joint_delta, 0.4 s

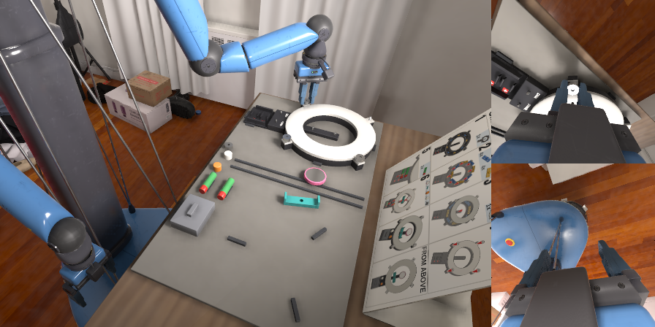R joints -2 -34 86 0 -52 2, 136 -214 553, 0 0 -100, 0 -100 0, 94. L joints 41 14 93 0 -107 86, 413 503 816, 0 0 -100, 80 60 0, 22. Torso joints 659. Base. Camera 658 -408 1393, -32 65 -69, 88 47 3

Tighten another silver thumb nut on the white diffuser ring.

R499500500500500501500 L501500499501502001478 B500500500
